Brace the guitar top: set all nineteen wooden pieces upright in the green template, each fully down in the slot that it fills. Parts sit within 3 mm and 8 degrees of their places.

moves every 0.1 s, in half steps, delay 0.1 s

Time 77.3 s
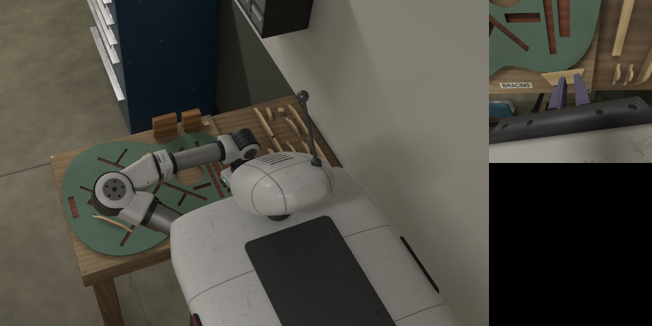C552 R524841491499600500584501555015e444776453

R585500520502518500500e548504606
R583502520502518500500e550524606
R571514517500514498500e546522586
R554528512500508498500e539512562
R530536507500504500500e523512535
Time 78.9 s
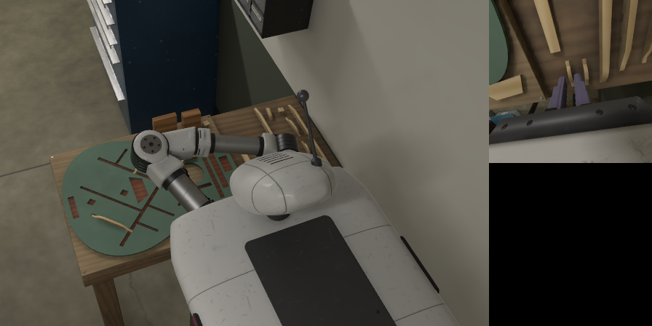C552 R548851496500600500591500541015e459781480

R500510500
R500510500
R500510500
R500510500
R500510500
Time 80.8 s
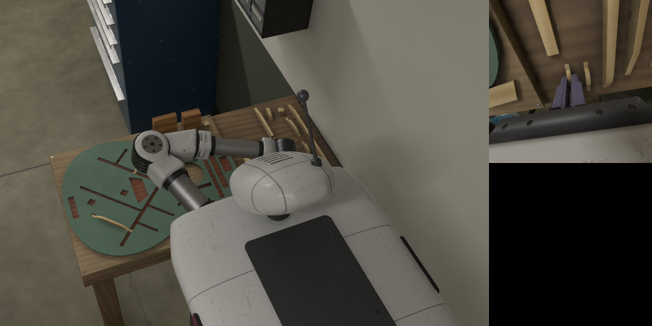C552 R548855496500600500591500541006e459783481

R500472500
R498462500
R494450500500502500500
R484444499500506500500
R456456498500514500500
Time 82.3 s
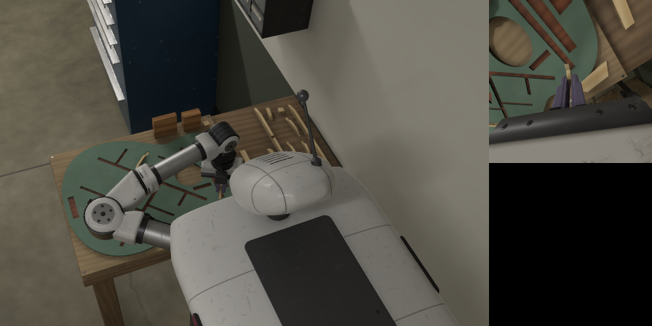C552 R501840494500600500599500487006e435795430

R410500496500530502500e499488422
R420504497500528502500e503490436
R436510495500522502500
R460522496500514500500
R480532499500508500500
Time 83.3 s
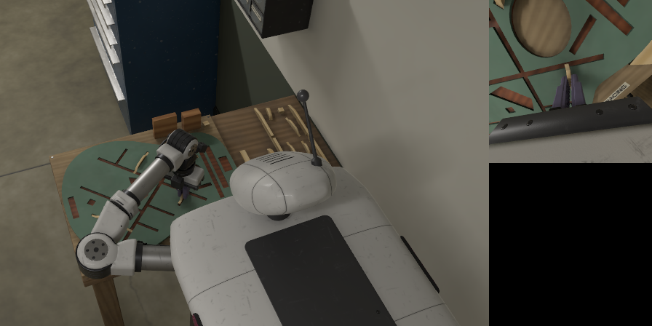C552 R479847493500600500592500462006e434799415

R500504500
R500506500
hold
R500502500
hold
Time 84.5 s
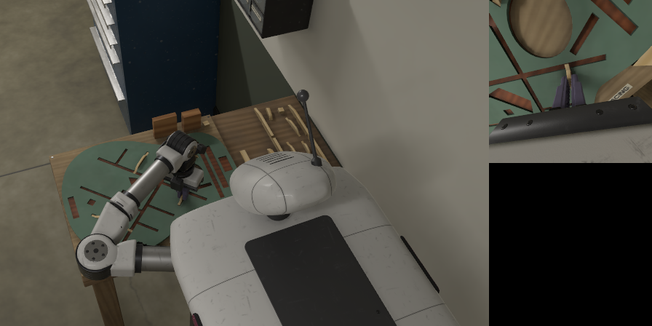C552 R479849493500600500592500462006e434800414

hold
R500504500
hold
R500502500
R500502500
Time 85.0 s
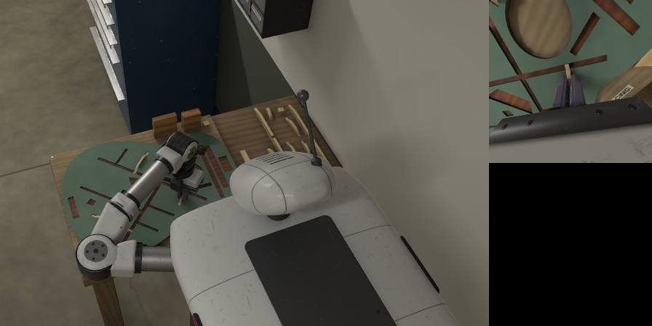C552 R479850493500600500592500462006e434800414

R500504500
R500504500
R500504500
hold
R500504500
hold
R500500500
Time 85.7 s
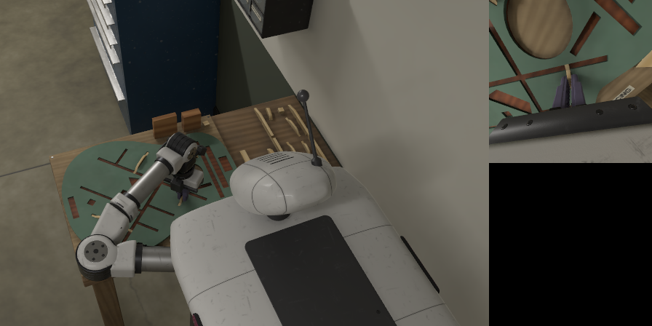C552 R479850493500600500592500462006e434800414

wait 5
R500500500500500500515
R500500500500498500509
hold
R500500500500500500500
hold
hold
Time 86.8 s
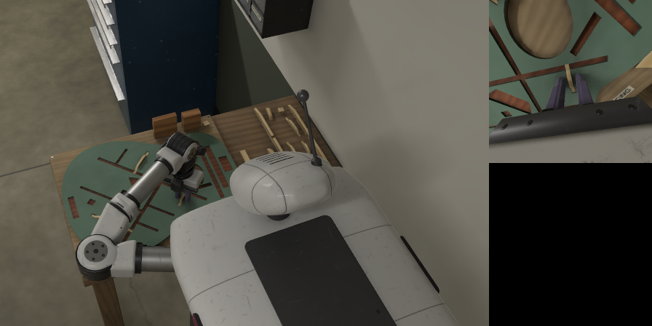C552 R479850493500600500593500462015e434800414

hold
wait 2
R500492500
R500482500
R502470500
R508462500500498500500
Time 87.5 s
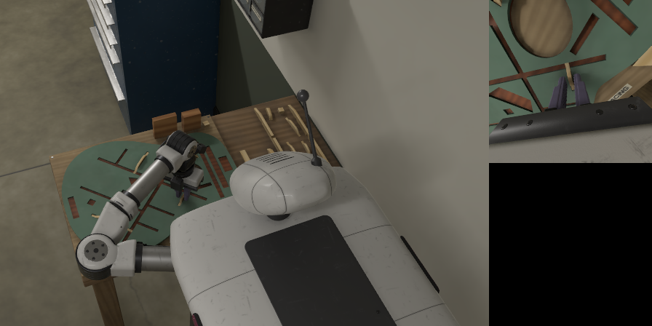C552 R479846493500600500593500463015e434798414

R530464501500492500500
R554472504500484500500
R576484507500478500500
R590494508500474500500
R596500508500472500500
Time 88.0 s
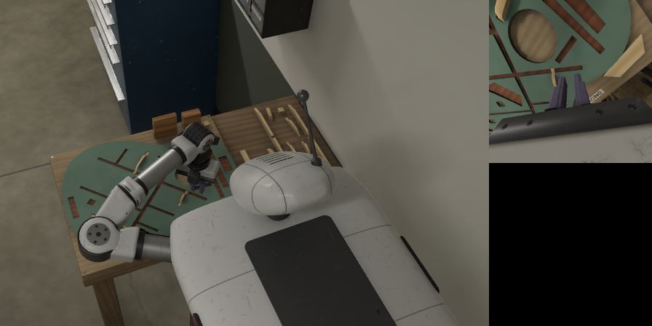C552 R497840494500600501598500480015e435790426

R598502508500472500500
R598500506500472498500
R596500506500472498500
R596500508500470498500
R596500510500470500500e544464596
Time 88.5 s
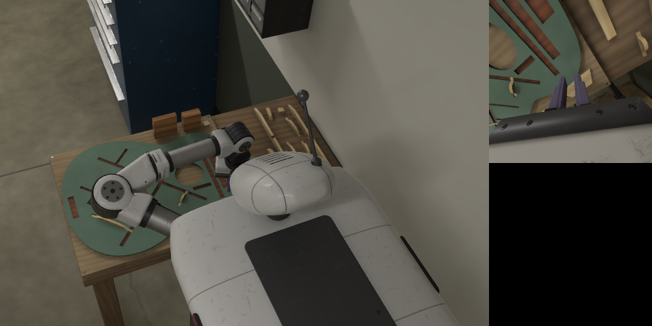C552 R521841495500600500600500504015e443778449

R596498510500472500500e548486604
R598500508500472498500e552502606
R596500510500472498500e560498599
R594504510500472498500e564510597
R580514507500476500500e559516583
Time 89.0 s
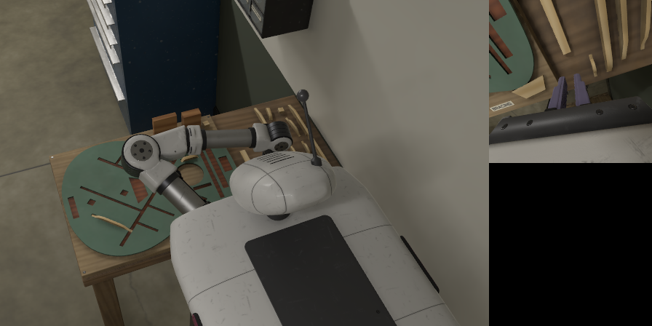C552 R547841498500600500595500530015e458776477

R562526505500482500500e549510560
R536534504
R514536503502496498500
R502528500
R500516500500500500500
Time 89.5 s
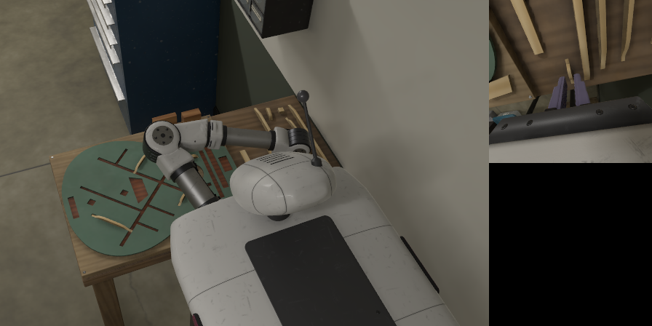C552 R555849498500600500592500538015e466779486

R500508500
hold
hold
hold
R500502500
R498506500
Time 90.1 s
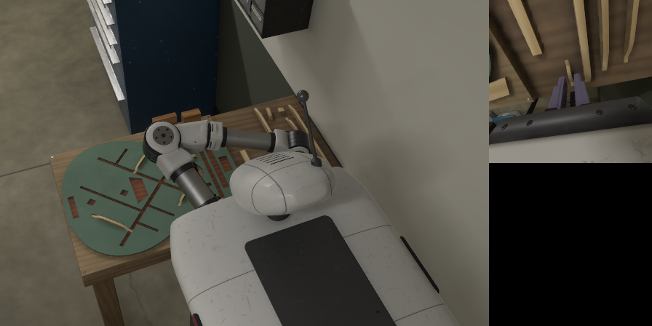C552 R555850498500600500592500538015e466780486

R498510500
R500510500
R500510500
R500510500
R500510500
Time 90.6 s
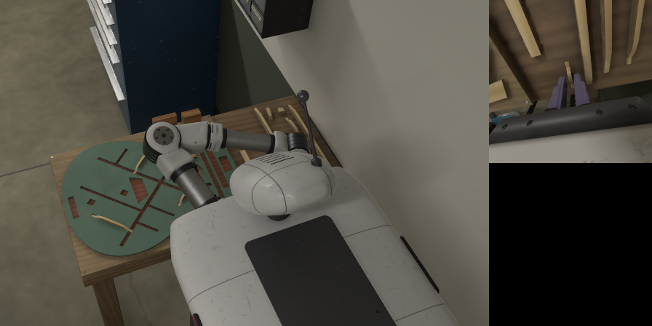C552 R555853499500600500592500538015e466781487

R500510500
R500510500
R500510498
R500508498
hold
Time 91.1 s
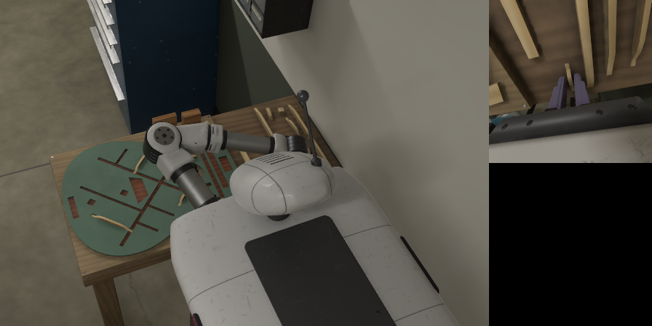C552 R555855498500600500592500538015e466782487

hold
R500500500500500500485
hold
hold
hold
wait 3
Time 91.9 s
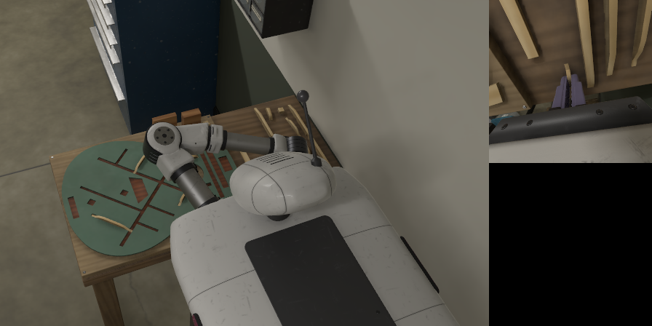C552 R555855498500600500592500538006e466782487

hold
R500492502
R500484502
R500474500
R500464500
R496450502
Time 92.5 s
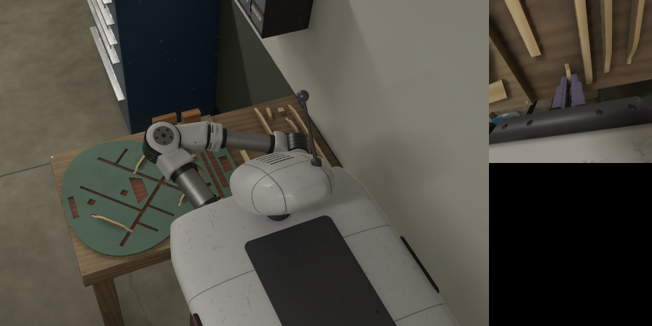C552 R555850499500600500592500538006e466779486

R486444503500496500500
R461456512500490500500
R435472521500484500500
R421486525498480500500e445512440
R415494526500480500500e447516438
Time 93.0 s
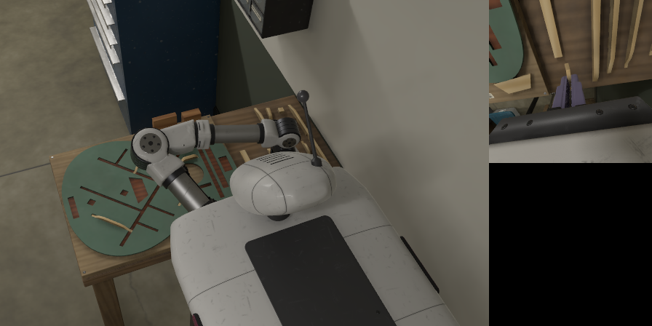C552 R543840503500600500588500548006e456777474

R413498528500478500500e453514436
R413500526500478502500e459512438
R415502526500478502500
R415502528500478500500
R413500528500478500500
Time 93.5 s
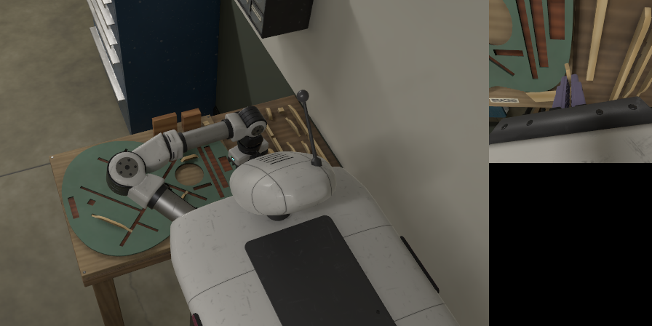C552 R517840511501600500575500566006e445781458

R413500528500478502500
R415500528500480502500
R415500526500480500500
R413500526502478500500
R413500526502478502500
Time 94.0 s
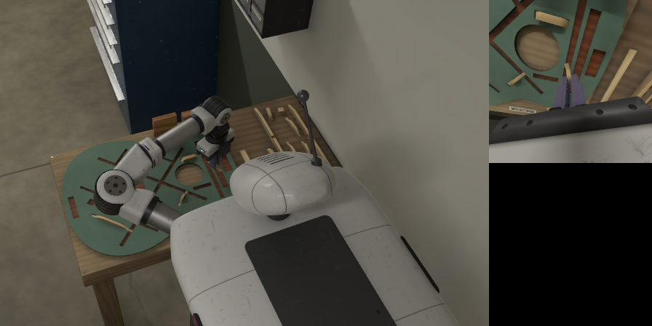C552 R496840518500600500562500579006e440783446

R415500528500478502500
R415498528500478500500
R415498526500478500500
R417500524500480502500
R427504523500482502500
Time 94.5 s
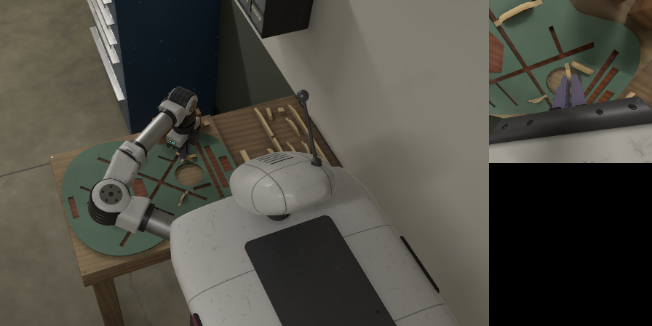C552 R473840526500600500545500589006e439784442

R441510520502486500500
R461522512502490500500e494520500
R480530507
R494528504
R500520502
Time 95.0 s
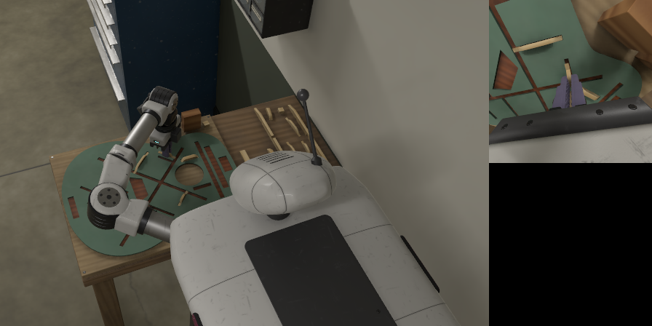C552 R464845529500600500538500593006e438788442

R500512500
R500506498
R500504498
R500504500
R500506500
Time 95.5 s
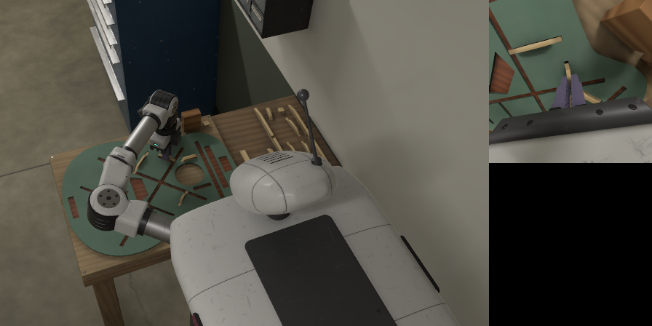C552 R464847529500600500538500593006e437789442

hold
R500502500
hold
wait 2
R498502502500498500500
hold
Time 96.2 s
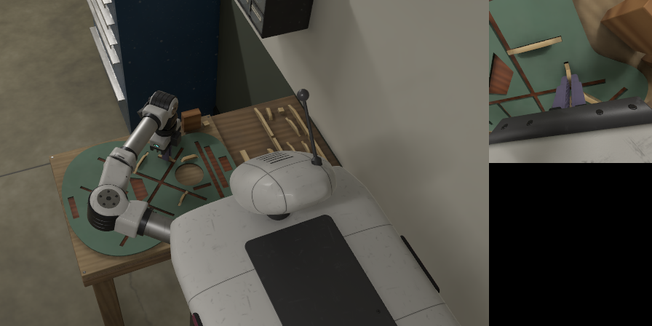C552 R464848529500600500537500593006e437789442

hold
R500502500
R500504498
hold
R500504500
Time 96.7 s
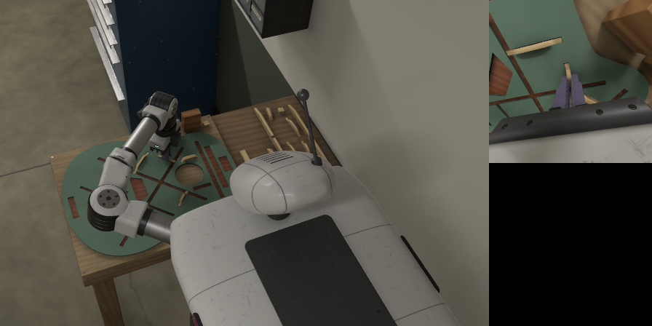C552 R464849529500600500537500593006e437789442

hold
R500504500
R500504500
R500506500
hold
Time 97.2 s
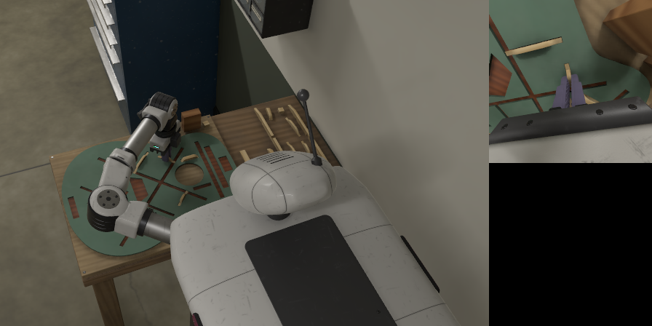C552 R464850529500600500537500593006e437790442

R500502500
R500504500
hold
R500504500
R500500500
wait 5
R500500500500500500515
R500500500500500500509
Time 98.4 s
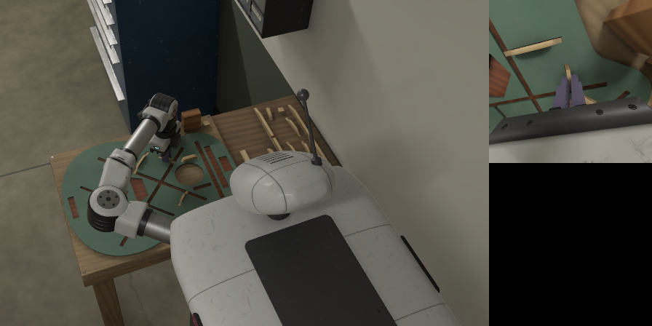C552 R464850529500600500537500593006e437790442

hold
hold
hold
hold
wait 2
R500492500
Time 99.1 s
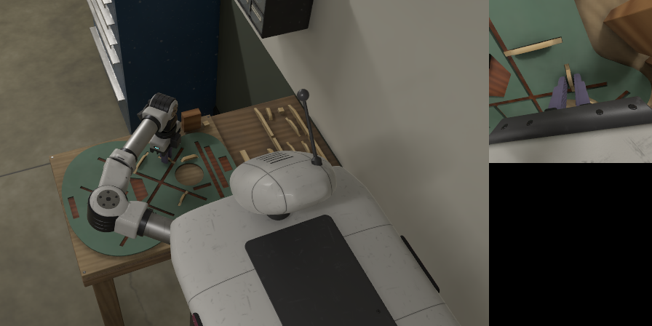C552 R464850529500600500537500593015e437790442

R500482502
R502470502
R506462500500502500500
R528462499500508500500
R552470500500516500500
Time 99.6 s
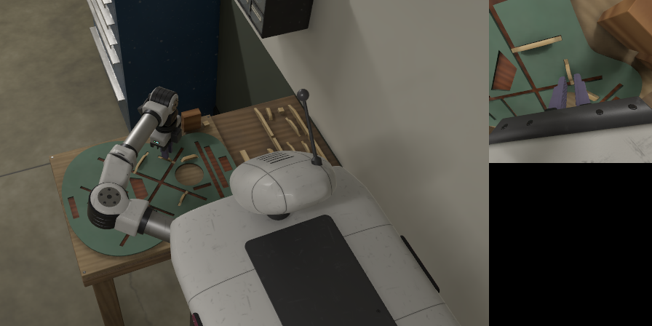C552 R466842529500600500539500592015e438786442

R574484501500522500500
R588494500498524500500
R594498500500526500500
R594500500500526500500
R594500500500526500500
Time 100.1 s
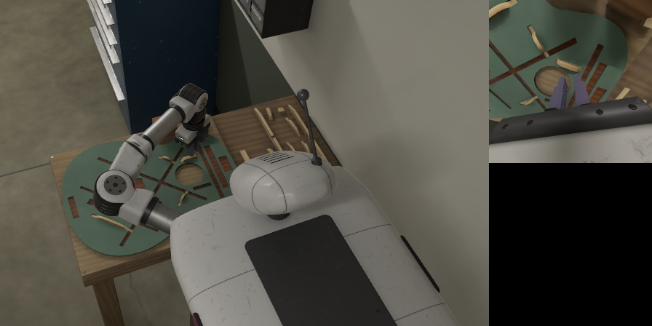C552 R489840529499600500559500581015e441783451

R596500500500526500500
R596500504500524498500e524504557
R594500508500522498500
R594500510500520500500
R594498510500518500500
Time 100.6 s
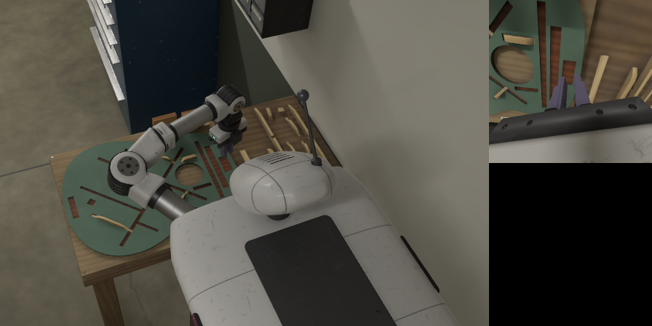C552 R515840530499600500575500566015e449783467

R593500514500516500500
R593500518500516500500
R593500518500516498500
R593500518500516498500
R593502516500516500500
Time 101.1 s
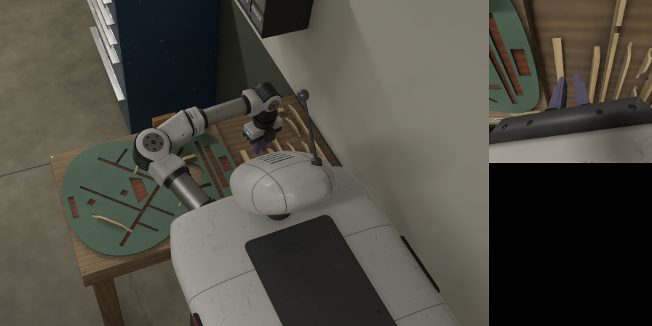C552 R540840534500600500584500554015e463781485

R593502516500516500500e565506561
R593500516500516500500e568508557
R589502516500516498500
R576514513502512498500
R556526510502510500500
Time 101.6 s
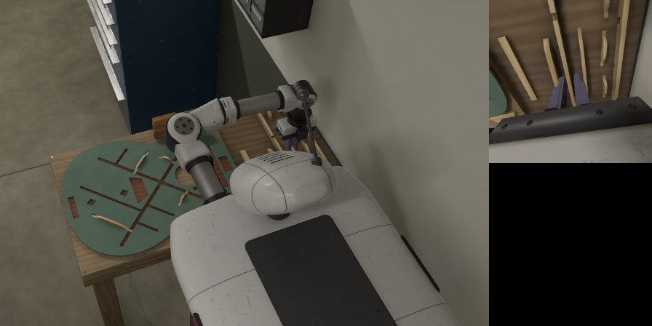C552 R565842537500600500591500541015e482783499

R532536505
R512538503
R502530500
R500518500
hold
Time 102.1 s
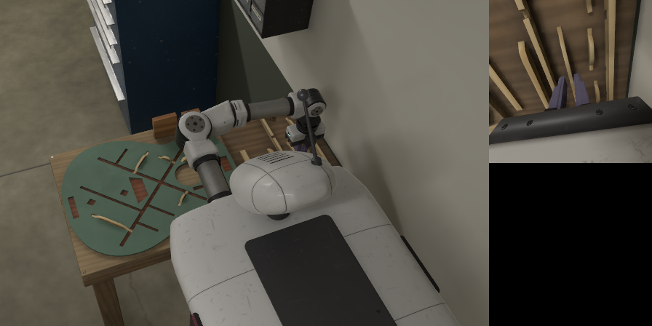C552 R568850538500600500592500539015e485786502

hold
hold
R500502500
R500506500
R500510500
R498510500
